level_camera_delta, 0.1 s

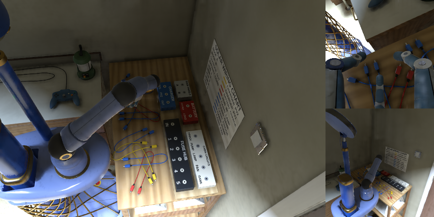R -171 1219 871, -66 75 5, 56 45 70, 65, tips 0 -40 146, 36 21 147, -35 20 147. Base. Camera 2098, 3 83 56, 100 -4 0

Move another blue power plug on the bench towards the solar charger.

R499505478477521508500t500500500i500500500m500500500 B500500500
